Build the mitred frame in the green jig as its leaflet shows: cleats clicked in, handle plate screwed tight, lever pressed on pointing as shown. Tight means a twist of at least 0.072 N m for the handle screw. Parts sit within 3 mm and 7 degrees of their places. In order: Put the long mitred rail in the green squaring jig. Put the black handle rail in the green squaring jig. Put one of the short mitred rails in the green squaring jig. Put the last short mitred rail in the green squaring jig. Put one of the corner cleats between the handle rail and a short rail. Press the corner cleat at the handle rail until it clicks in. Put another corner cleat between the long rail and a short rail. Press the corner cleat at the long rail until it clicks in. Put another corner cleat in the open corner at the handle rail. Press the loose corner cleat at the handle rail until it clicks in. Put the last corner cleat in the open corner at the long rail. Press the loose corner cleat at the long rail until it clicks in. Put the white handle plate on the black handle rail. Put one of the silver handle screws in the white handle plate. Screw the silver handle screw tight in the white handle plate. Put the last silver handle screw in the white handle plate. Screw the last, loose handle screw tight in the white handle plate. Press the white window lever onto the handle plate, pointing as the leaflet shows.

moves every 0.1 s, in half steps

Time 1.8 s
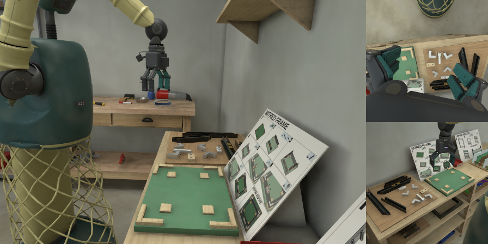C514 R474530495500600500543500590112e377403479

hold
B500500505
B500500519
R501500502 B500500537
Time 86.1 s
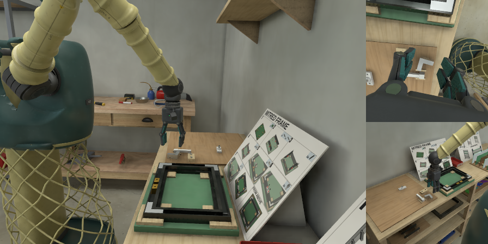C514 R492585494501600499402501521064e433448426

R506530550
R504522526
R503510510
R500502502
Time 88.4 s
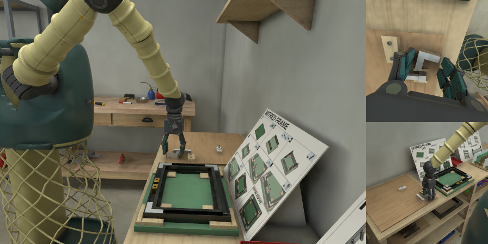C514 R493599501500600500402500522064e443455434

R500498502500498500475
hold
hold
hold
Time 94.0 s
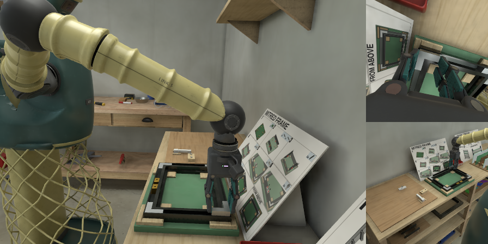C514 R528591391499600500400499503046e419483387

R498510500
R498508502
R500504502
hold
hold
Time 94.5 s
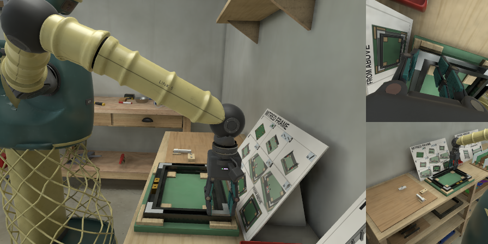C514 R528593391500600500400500503046e420484387

R498498502500500500514
R498498502500500500507
hold
hold
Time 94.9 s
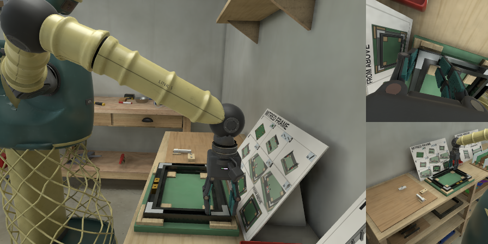C514 R528593391500600500400500503054e420484387

R500496500
R500488500
R500484500500512500490
R498488500500544502500
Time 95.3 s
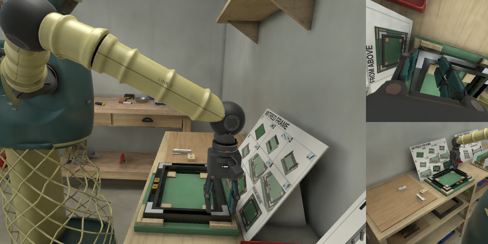C514 R528591390500600500400500507044e419483387

R498494500500572504488
R500498498501582506500e513490515
R498500498503580506489
R498500498504580504500
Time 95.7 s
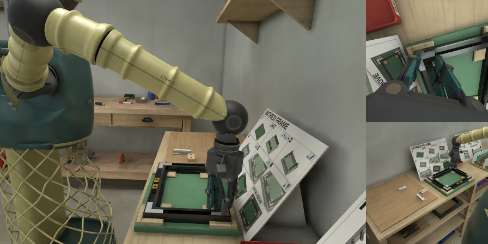C514 R528591390497600503421496561022e422480390

R498498498504582504488
R498496500504580504500e505490508
R498496498504580504489
R498498496504582502500
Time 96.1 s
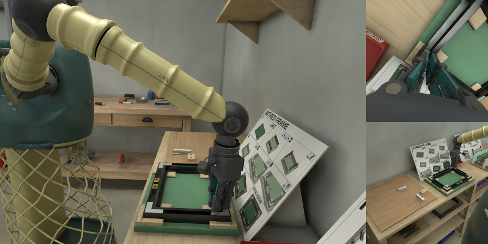C514 R527591389497600508471491595000e423477392

R500500498504568502500e496490502
R500500502502536500500
R498500500504510500500
R498504498514500501500
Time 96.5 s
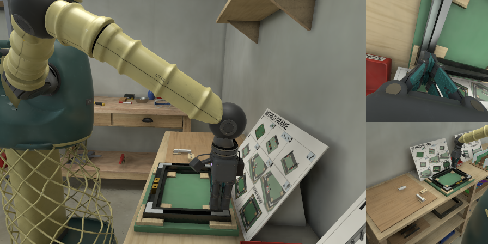C514 R527591389500599512503488599000e422476392

R500508498520500500500
R500512498514500499500
R500510500
R500508504
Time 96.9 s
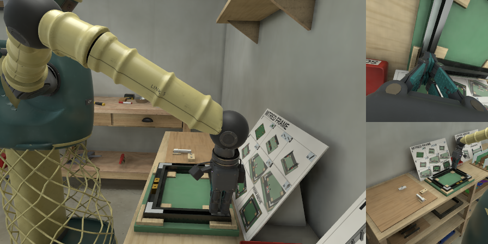C514 R527593388501598521503479598000e421482389

R500506504
hold
hold
hold
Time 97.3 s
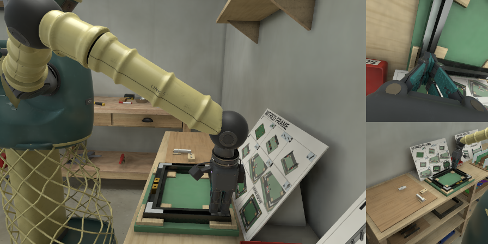C514 R527593388501598521503479598000e421482389

R500494502
R501480506
R502460526
R504450552498496500514
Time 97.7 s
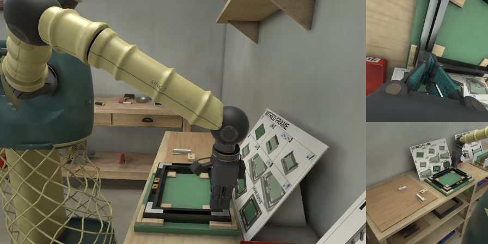C514 R528591389500598521503479598000e420479390

R511456583496484500507e510466525
R515474607496472500507
R516490613496464500500
R516498615494458499505
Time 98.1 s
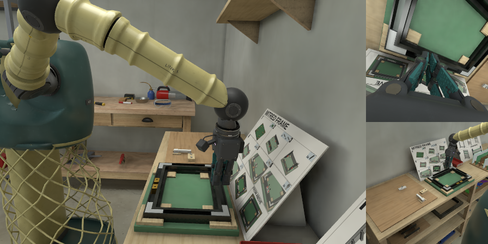C514 R531583412497598518485482597007e425472397

R516498619494456499500e542488547
R516498621496456498504
R516500619496458498500
R516500619496458496504
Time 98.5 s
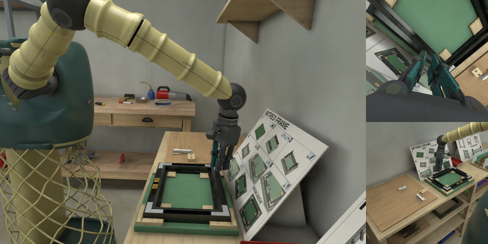C514 R535583438493599512453486587016e435469409

R516498619496456496500e541494555
R514498619496456496504e539498553
R514500617496458496500e537496557
R514498617497458494504e539496561
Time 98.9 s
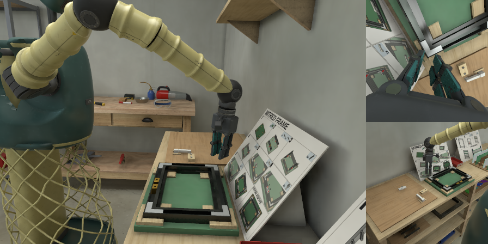C514 R538583464493600506426491567024e444468422

R516498617497458494500e537500561
R516498619497456494504e540504565
R518500617497456494500e538508565
R518500619499456494505
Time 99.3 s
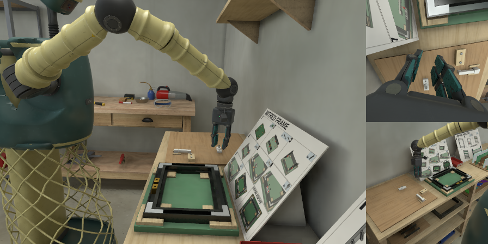C514 R543583490496600501408496539032e453468436

R516502619499458494500
R516504615499460494500
R512514599499470494500e529520558
R510526575500482496500
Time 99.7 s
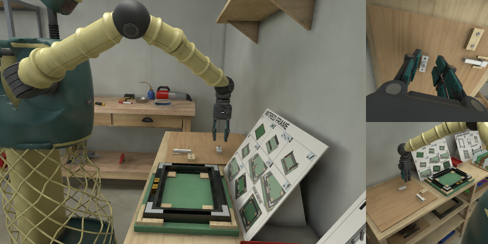C514 R546584512499600500401499513038e460471451

R506528550502492498500
R504520528
R499510512
R498502502
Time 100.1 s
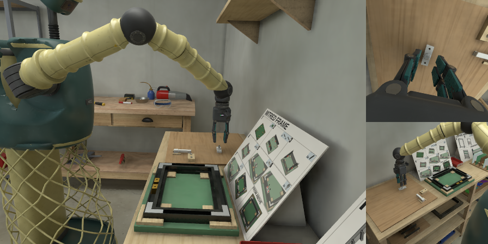C514 R547589522500600500400500508038e463475457

R500498498500500500500
hold
hold
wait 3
R500500498
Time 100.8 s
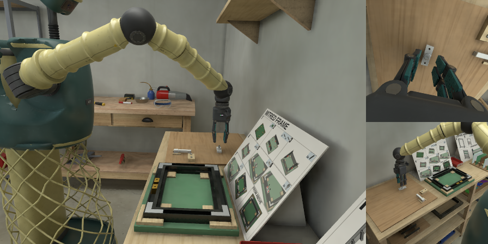C514 R547589522500600500400500508038e463475457

hold
R498500500
hold
hold
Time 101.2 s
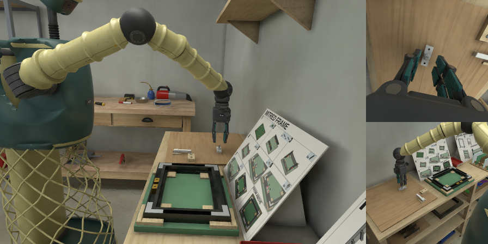C514 R547589522500600500400500508038e463474457

R500512500
R500526502
R500540502
R500544502
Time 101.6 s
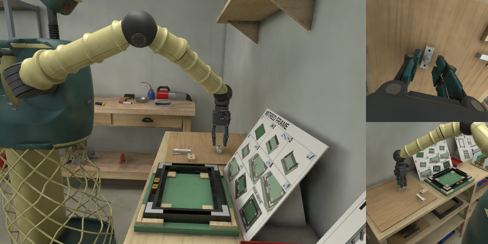C514 R547593522500600500400500508038e465477458

R498538502e510526499
R498524500
R500512500
hold
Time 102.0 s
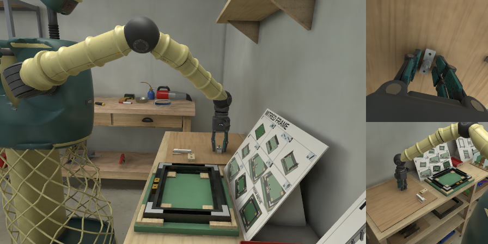C514 R547601522500600500400500508038e466481458

hold
R500498500500500500475
hold
hold
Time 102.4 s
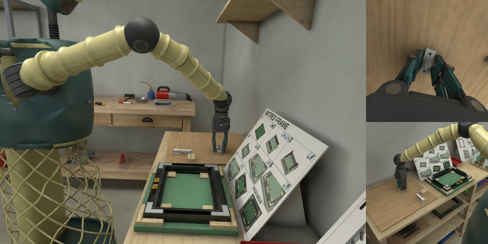C514 R547600522500600500400500508031e466481458

hold
R498500500
hold
hold
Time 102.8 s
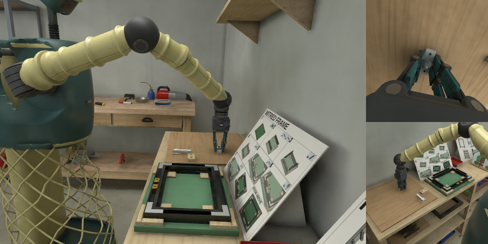C514 R547600522500600500400500508021e466481458

hold
R500488500
R500472498
R493450489
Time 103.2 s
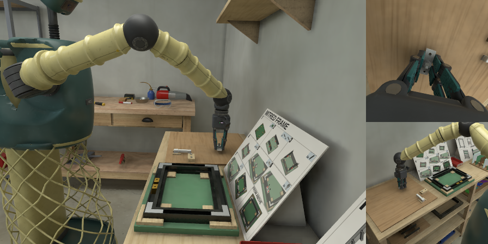C514 R547598522500600500400500508021e465479457

R482432475
R466426453
R452436430e452448426
R442462413e446460412
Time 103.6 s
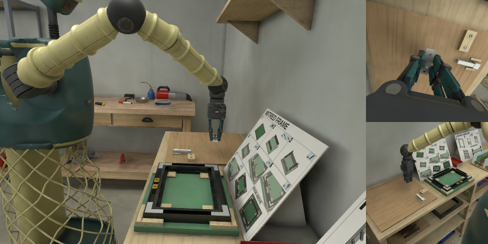C514 R538582509501600500400501508021e457467447

R438486403500498502500e446470412
R436498403e445476414
R434500403e443480417
R431498399500498502500e437482417
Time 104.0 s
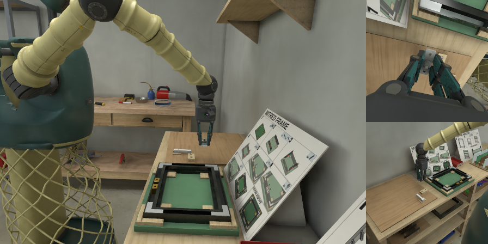C514 R524582488501600500400501507021e444461428

R433498399e433486417
R435500399e433492419
R435500401498498502500e431494424
R435500401e425498424
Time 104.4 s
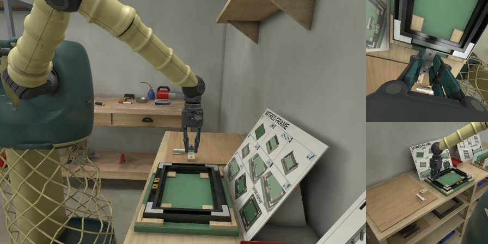C514 R509581466500600501400500505021e428459409

R435500401e423502426
R435502399e419506427
R435502399498498500500e416510429
R438502409e418514437
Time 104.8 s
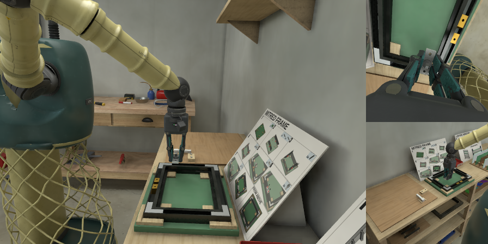C514 R495582444501600500400501504021e410460393

R443502417498498502500
R456506431
R465512447
R472520458
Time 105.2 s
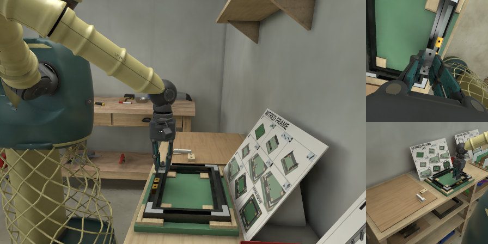C514 R486583432500600500400500503021e395463383

R473526464e470524472
R480524472e478522478
R486520481e489512489
R494510495e496504496
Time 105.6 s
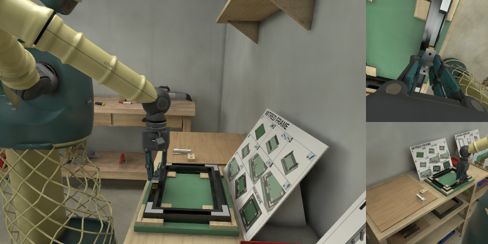C514 R481589425500600500400500503021e391467379

Re498502498
hold
R500498500
hold
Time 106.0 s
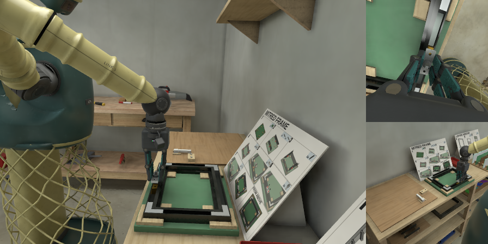C514 R481589425500600500400500503021e390467379

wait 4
R500498502
hold
hold
hold
R500502502
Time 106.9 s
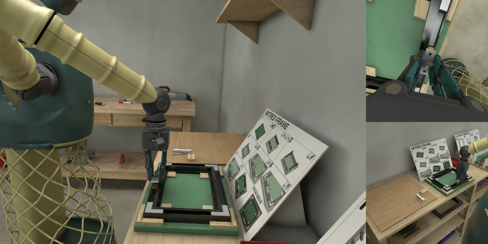C514 R481588425500600500400500503021e391467379

R498506502502500500500
R498510504
R498512502
R500512502
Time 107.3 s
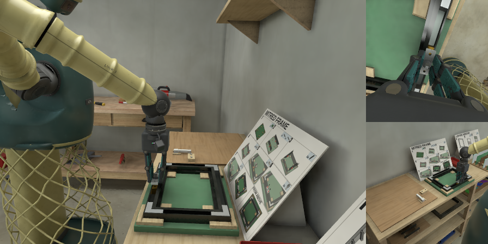C514 R481591425500600501400500503021e391468379

R500510502
R500510502
R498508502
R500496502
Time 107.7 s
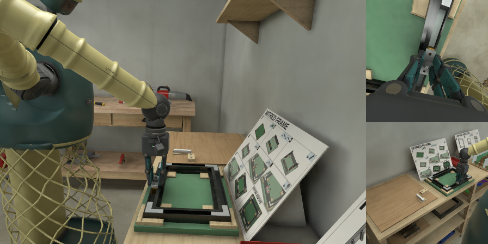C514 R481593425500600500400500503021e392469379

hold
hold
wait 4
R500498500
hold
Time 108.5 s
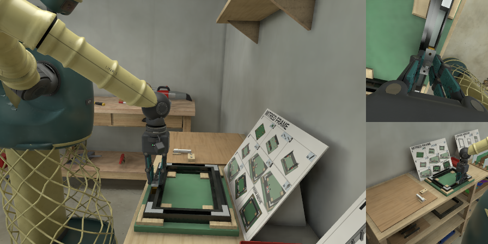C514 R481592425500600501400500503021e392468379

R500502500
R500508502
R500508502
hold
R500498502
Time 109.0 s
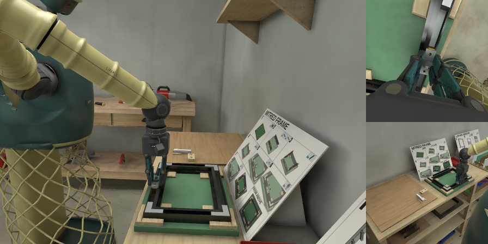C514 R481593425500600501400500503021e393469379

hold
hold
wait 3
R500500500500500500515
R500500500500500500510
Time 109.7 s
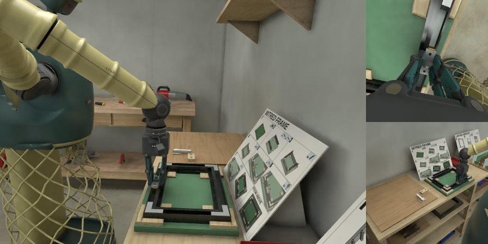C514 R481593425500600501400500503022e393468379

hold
hold
hold
hold
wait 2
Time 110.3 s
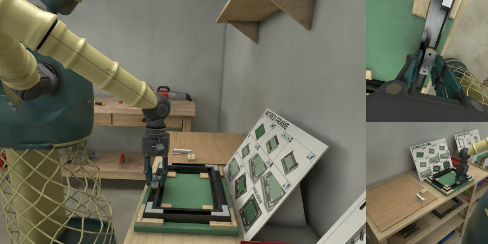C514 R481593425500600501400500503032e393469379

R500486502
R501472506
R510462523
R522460548500500500503e524476524
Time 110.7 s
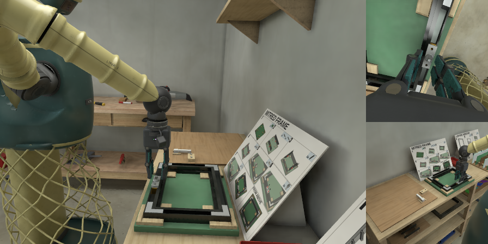C514 R482588427500600501400500503032e392466380

R539470577500500500503e554472542
R548484596500500500495e579472558
R553492608e590476567
R553496610500500500495e590484571
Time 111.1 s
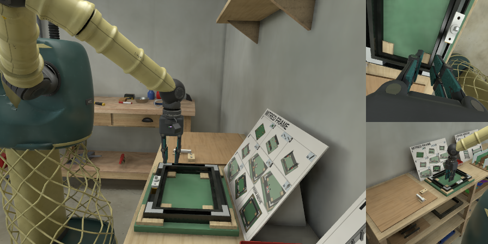C514 R494583450500600500400500503024e408460392

R553500608e586488573
R553502608500500500496e583492575
R556504610e581498577
R551512606e577504578
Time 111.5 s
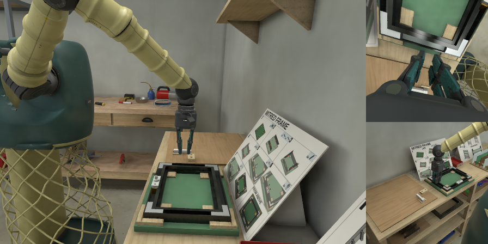C514 R506584474499600500400499503020e427458409

R542530589e570514568
R532546564e557524551
R519544538e541524533
R510530519e521516516
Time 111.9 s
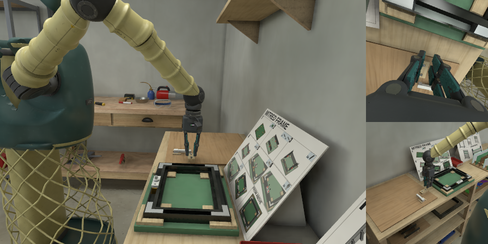C514 R512592486499600500400499503020e440462422

R505512508e508508505
R500504502
hold
hold
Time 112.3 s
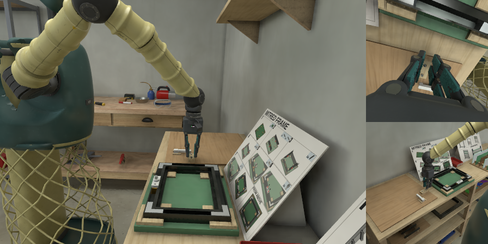C514 R512594487499600500400499503020e442463422

hold
R500504500
R500510498500500498497
R500516498
R500518500
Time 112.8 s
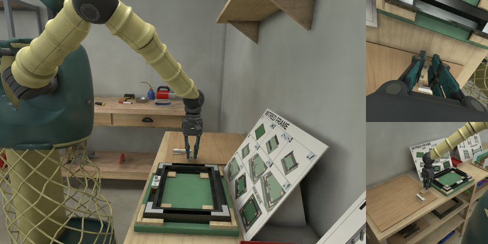C514 R512596486500600500400500503017e442464423

R500514500
R500510500
R498506500
R498504500
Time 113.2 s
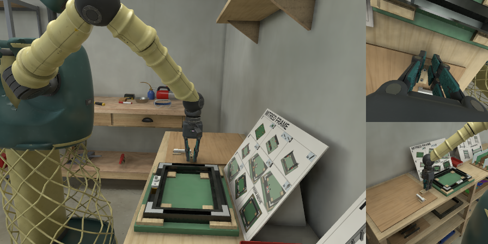C514 R512598486500600500400500503017e443465423

hold
R500502500500500500483
hold
hold
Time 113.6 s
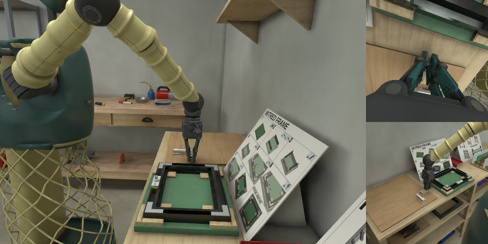C514 R512598486500600500400500503008e443465423

hold
hold
hold
R500488502
R500472498
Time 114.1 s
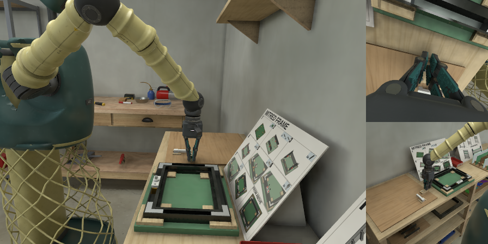C514 R512597486500600500400500503008e443464423

R495446486e472480476
R487426471500498500500
R477426442500490502500
R467438417500482502500
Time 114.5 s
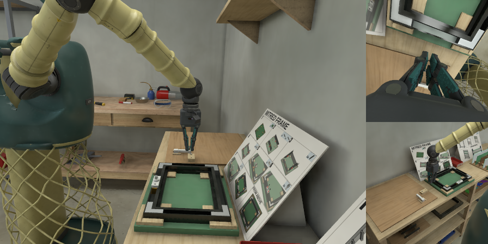C514 R509582477500600500400500498008e433458415

R459464399500472502500e418504411
R454488387500464500500e418524405
R454500382500460500500e416530409
R454500383498458502500e414532415
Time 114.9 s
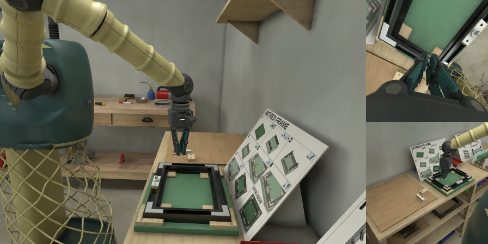C514 R499579452501600501404501471008e414461395

R456500385498458502500e413536421
R456500383498458500500e410540427
R456504385498462500500e410542435
R459508393498468502500e417544443
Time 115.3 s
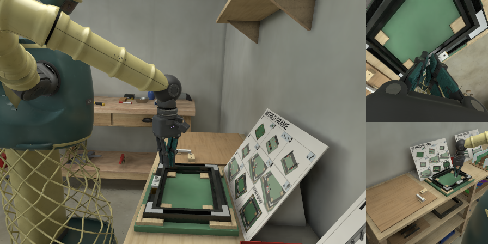C514 R489579427501600501417501444008e393470378

R467516415498478502500
R477526442
R487530471498496500500
R495528492498498500500
